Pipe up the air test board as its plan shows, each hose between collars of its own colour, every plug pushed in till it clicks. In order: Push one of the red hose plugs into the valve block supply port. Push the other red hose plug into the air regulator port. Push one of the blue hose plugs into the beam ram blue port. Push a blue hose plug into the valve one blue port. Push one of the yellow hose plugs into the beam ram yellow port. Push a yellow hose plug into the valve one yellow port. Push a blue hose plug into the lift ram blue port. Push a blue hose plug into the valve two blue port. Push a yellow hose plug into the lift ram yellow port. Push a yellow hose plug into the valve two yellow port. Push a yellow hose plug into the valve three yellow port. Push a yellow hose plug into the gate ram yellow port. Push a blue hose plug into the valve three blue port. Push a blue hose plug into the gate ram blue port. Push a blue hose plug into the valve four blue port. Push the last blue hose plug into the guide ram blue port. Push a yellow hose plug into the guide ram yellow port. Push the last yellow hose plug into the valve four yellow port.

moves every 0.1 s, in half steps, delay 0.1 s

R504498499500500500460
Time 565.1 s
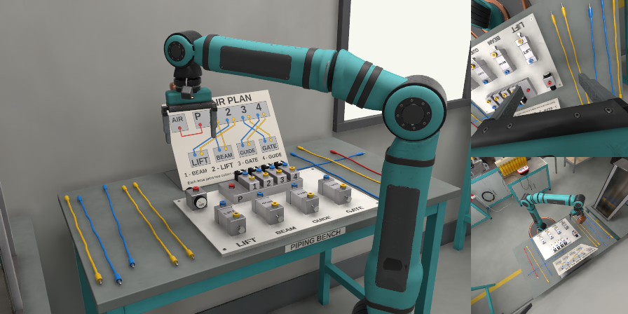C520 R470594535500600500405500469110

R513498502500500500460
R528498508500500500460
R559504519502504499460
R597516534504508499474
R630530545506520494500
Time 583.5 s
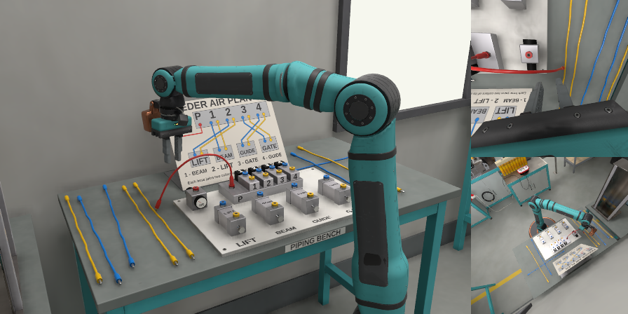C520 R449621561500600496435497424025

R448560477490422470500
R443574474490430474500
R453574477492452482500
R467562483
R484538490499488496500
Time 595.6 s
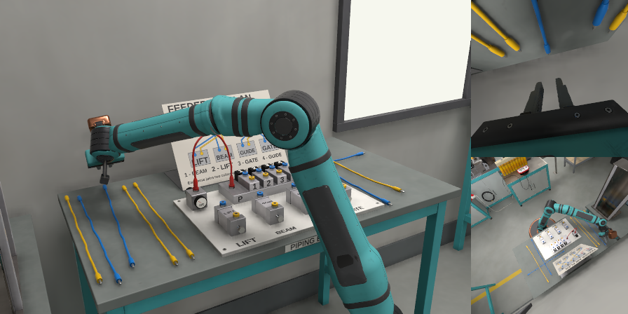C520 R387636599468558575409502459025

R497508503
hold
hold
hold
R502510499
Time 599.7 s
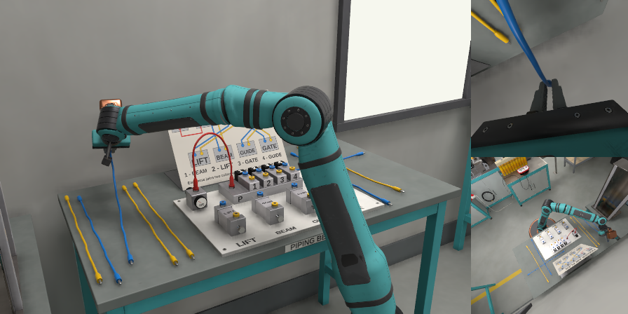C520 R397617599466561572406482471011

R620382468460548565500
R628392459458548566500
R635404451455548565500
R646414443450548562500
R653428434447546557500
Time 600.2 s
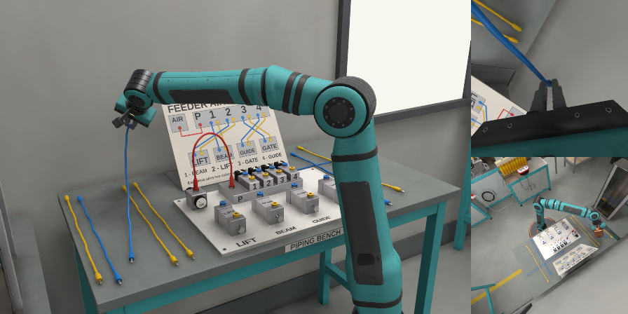C520 R419597592461564566420441509011

R658440429444546554500
R660454424442546550500
R661464419440546549500
R662474415439546547500
R664484414439546547500
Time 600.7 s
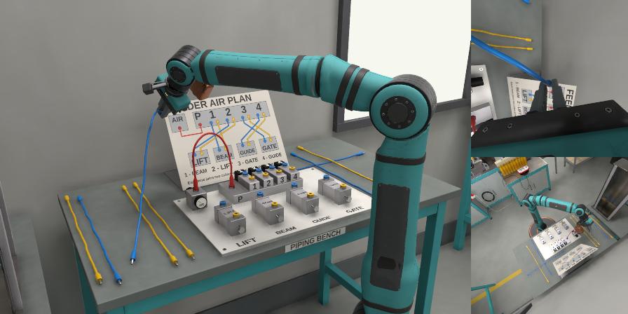C520 R445587581456570556449429548011

R661494413439548545500
R662504415438552543500
R656512417439556538500
R651522420438558535500
R645534427438560530500
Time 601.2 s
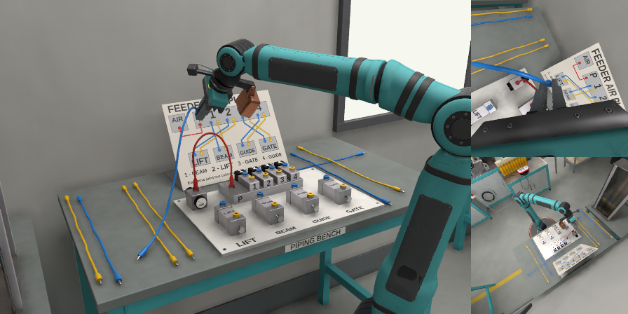C520 R475586565449575543490446584011

R642546432437562526500
R640566439438558524500
R636586446443552520500
R623610459455540516500
R605622473468530510500
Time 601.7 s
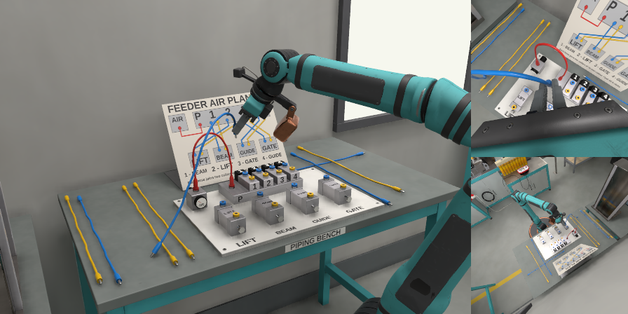C520 R501596553449580531532484593011

R573610485479518507500
R544584494
R522550497
hold
R504510499
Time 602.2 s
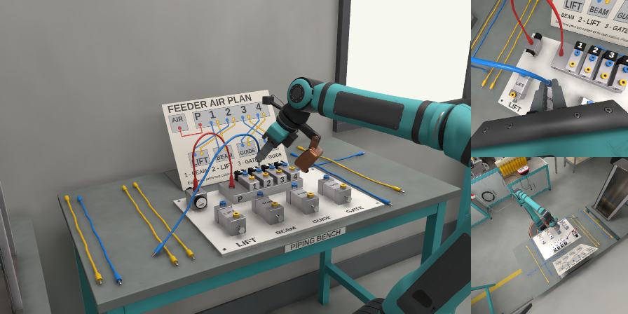C520 R515615549448581526545500589011

hold
hold
hold
hold
hold
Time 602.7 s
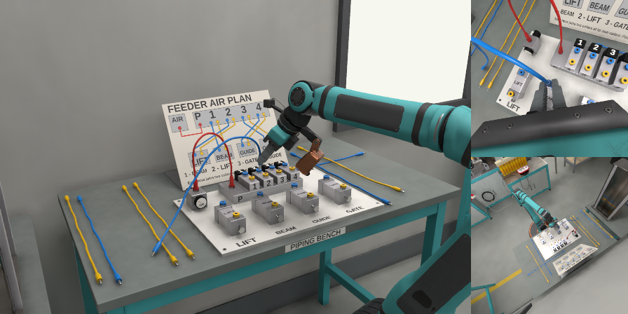C520 R516616549448582526545500589011

R498500501
R497500499
hold
hold
hold
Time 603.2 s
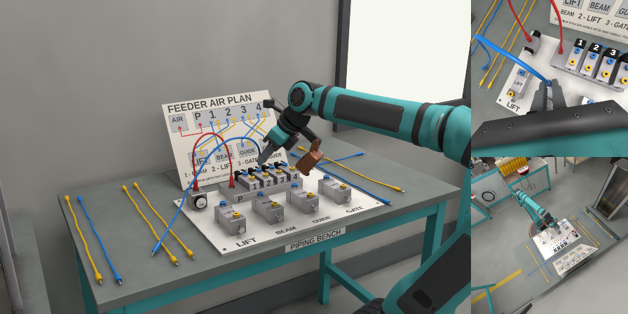C520 R515616549448582526545500589011

hold
hold
hold
hold
R500518500
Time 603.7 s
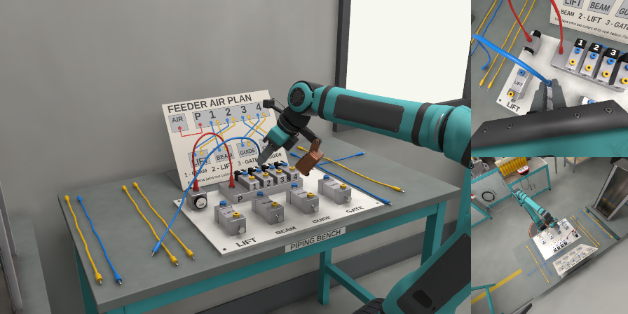C520 R515616549448582526545500589011

R500540500
R500566500
R500578500
R499576498
R499564498
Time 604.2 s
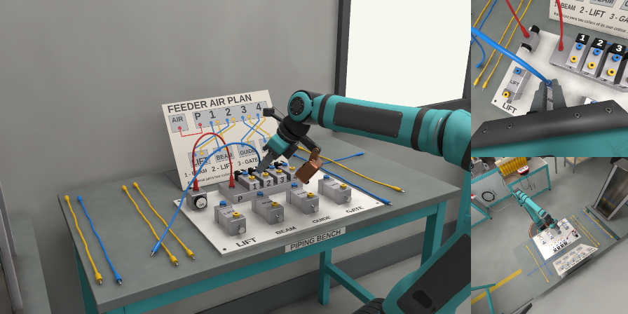C520 R515623549448581526545500589011

R499548498
R500534500
R500526500
R500522500
R500522500
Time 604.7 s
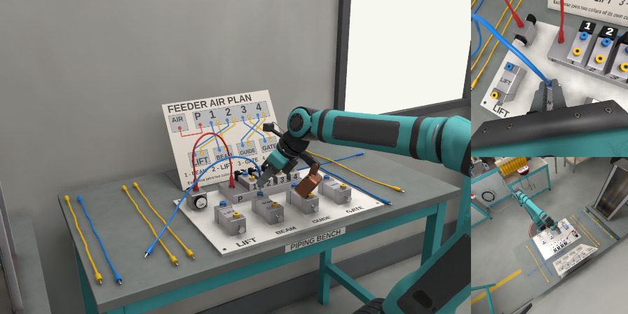C520 R515633549448581526545500589011

R500524500499500498500
R498528501499500496500
R498532501
R498526501
hold
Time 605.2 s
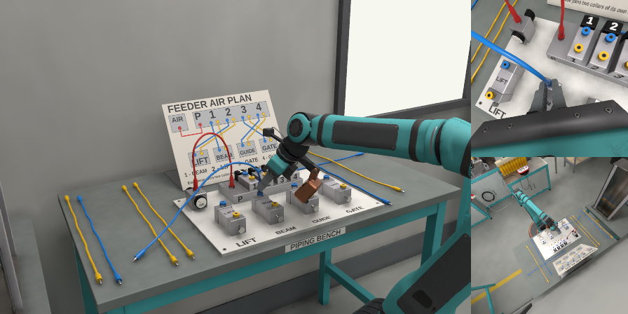C520 R515636549448582526545500590011

hold
hold
hold
hold
R500508500
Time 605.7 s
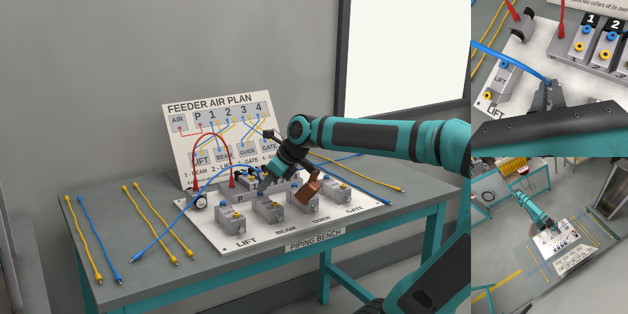C520 R515637549448581526545500590011

R499502498499500498515
hold
R499500498
R500496500500500500500
R502494499
R509482495
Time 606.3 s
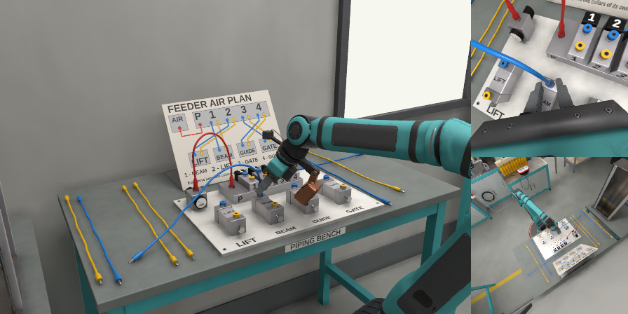C520 R515638549449582526545500590026

R515464489
R518430477502498499500
R512404465504492499500
R484396455515474495500
R454406448527456493500
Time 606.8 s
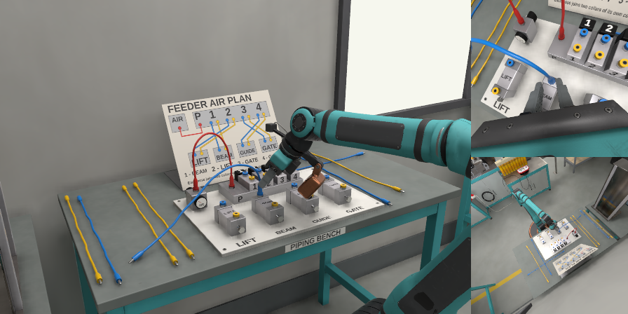C520 R517628546448582526543499590026

R436428451539438492500
R431450455544428492500
R435466462546422494500
R439474467547420496500
R442480470547420497500
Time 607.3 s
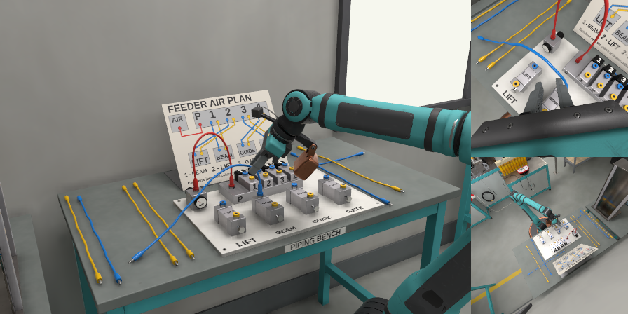C520 R507616538443578524504474596026

R444482470548420499500
R444484470550420499500
R444486470550420499500
R442488468550420499500
R440490469549422497500
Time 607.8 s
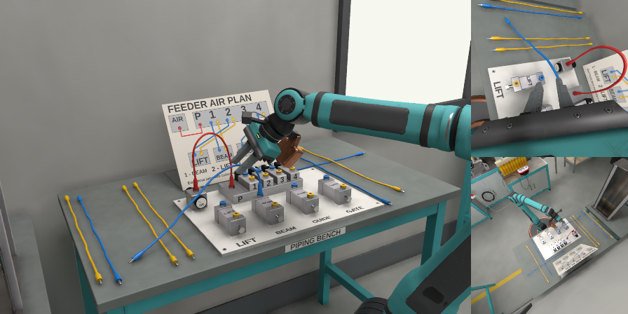C520 R496613532434573515458446573026

R437492466551422496500
R436494464551422496500
R437498461551422496500
R437502461549422497500
R437508459550420499500
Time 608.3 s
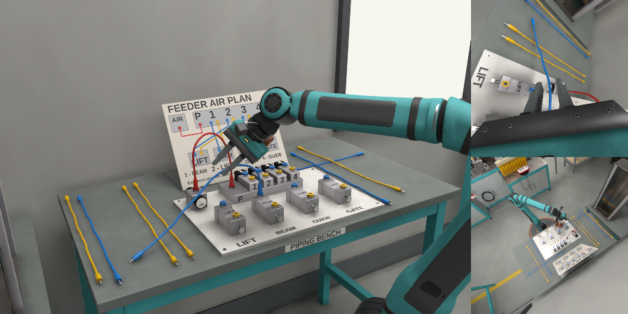C520 R485612526431572505431432523026

R439514459550420499500
R440520456551420501500
R442524456549420501500
R442528456549420503500
R444528457547420504500
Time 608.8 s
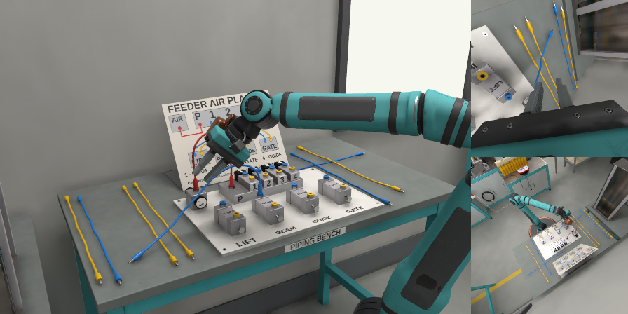C520 R474615519432573494431434470026

R444530455548420506500
R446530454547420508500
R446528454545418509500
R446528456542418508500
R446526456540416508500
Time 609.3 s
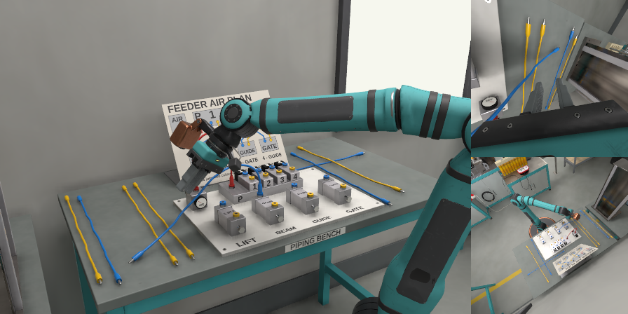C520 R464621511436575483462450423026

R447526458538416509500
R446526456537416511500
R444528457536416514500
R442528456535416518500
R438532450536418522500
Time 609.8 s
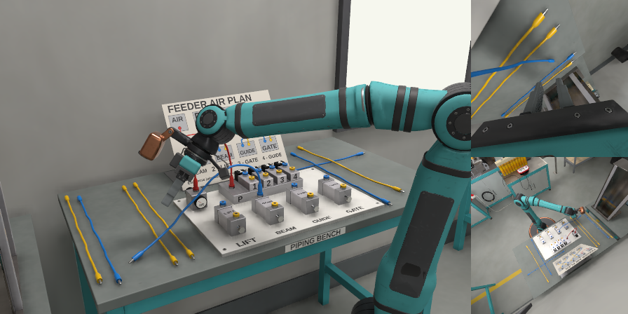C520 R453626504445578470512472405026

R425544444535424525500
R417554436531434524500
R427558443521454519500
R449552458
R474534477
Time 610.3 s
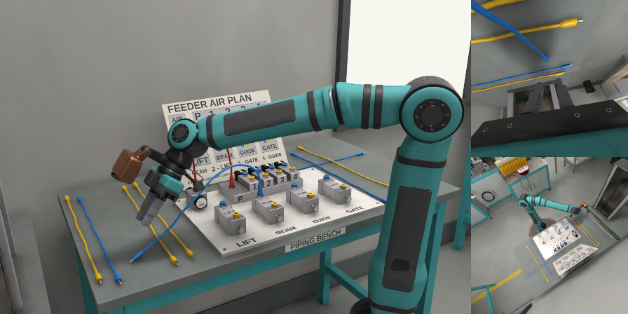C520 R438636493450578462559498419026

R490516488501496504500
hold
hold
R501498497500500500500
R502498499
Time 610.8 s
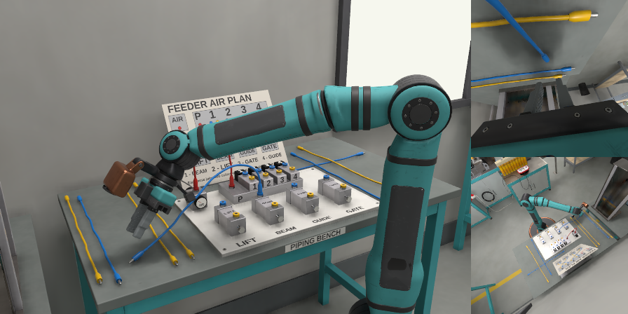C520 R436639491450578461561500421026

R502500499
R502510499
R502524499
R502548499
R502566499
R502570499
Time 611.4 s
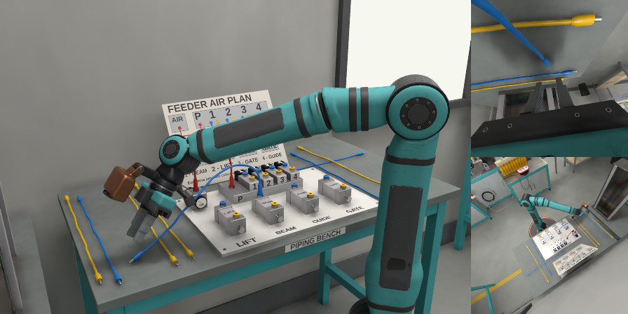C520 R435645491450578461561500421026

R504564499500498500500
R504546499
R504532499
hold
hold
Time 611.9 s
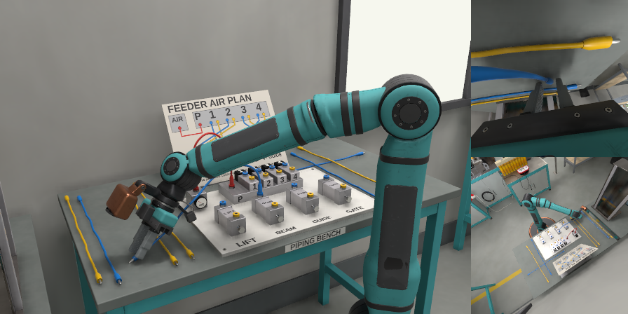C520 R436654491451578461562500421026

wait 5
R504498499
hold
R504496499
R504496499
hold
hold
hold
R502498499500500500474
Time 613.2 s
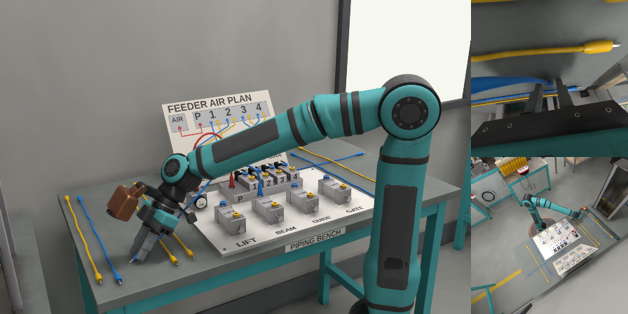C520 R436654491451578461562500421026

hold
hold
hold
R502490499
R501478497
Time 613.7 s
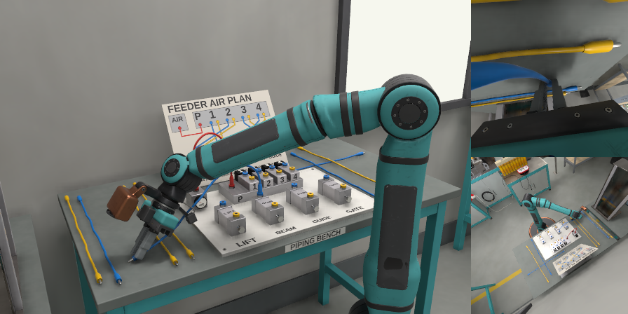C520 R436655491451578461562500421011

R501456497
R503432497
R504416499
R504414499
R502430499
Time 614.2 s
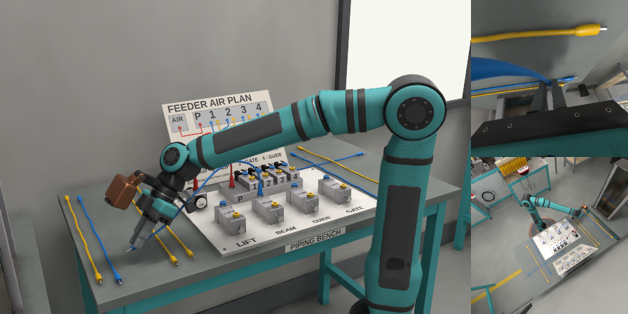C520 R436645491451578461562500421011

R502454499
hold
hold
hold
hold
